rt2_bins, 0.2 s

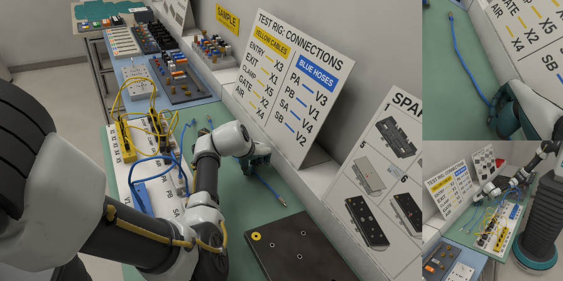R 456 -505 851, -8 -14 -99, 80 -59 2, 0, tips 17 38 107, 19 52 108, 7 45 63, -10 43 56, -22 42 51. Base. Camera -151 -354 1480, 77 -4 -64, -5 -100 0

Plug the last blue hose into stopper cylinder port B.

0 128 129 126 128 128 128 254 126 110 138 124 146 137 128 127 133 128 127 132 128 127 132 128 128 128
